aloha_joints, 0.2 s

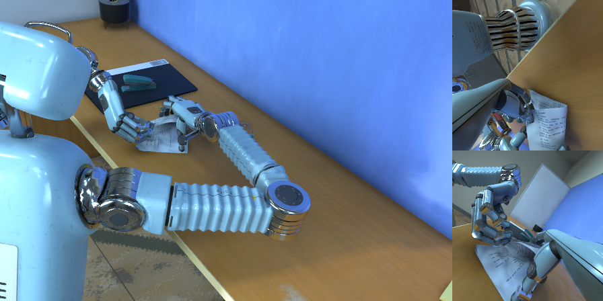R joints 26 85 0 122 89 -30 3, 597 -184 35, 18 25 -95, 76 58 30, 108, tips 17 23 126, 25 155 127, 6 156 127, -12 156 123, -28 156 103. L joints 85 37 -34 94 105 -83 -140, 556 -116 53, 48 -81 -34, 80 23 56, 0, tips 15 -79 127, 25 -90 128, 7 -91 128, -11 -90 122, -28 -93 106. Torso joints 124. Camera -467 -413 750, 81 5 -58, 13 -99 9
[1.482, 0.647, -0.599, 1.649, 1.835, -1.448, -2.449, 0.00, 0.015, -0.079, 0.127, 0.025, -0.090, 0.128, 0.007, -0.091, 0.128, -0.011, -0.090, 0.122, -0.028, -0.093, 0.106, 0.455, 1.490, -0.004, 2.133, 1.548, -0.518, 0.049, 1.00, 0.017, 0.023, 0.126, 0.025, 0.155, 0.127, 0.006, 0.156, 0.127, -0.012, 0.156, 0.123, -0.028, 0.156, 0.103, 0.124]

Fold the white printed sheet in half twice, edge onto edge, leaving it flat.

[1.482, 0.646, -0.599, 1.649, 1.834, -1.447, -2.448, 0.00, 0.017, -0.089, 0.123, 0.023, -0.083, 0.125, 0.006, -0.086, 0.126, -0.011, -0.090, 0.122, -0.027, -0.092, 0.106, 0.495, 1.460, -0.032, 2.077, 1.596, -0.531, -0.033, 1.00, 0.017, 0.023, 0.126, 0.025, 0.155, 0.127, 0.006, 0.156, 0.126, -0.012, 0.156, 0.123, -0.028, 0.156, 0.103, 0.124]
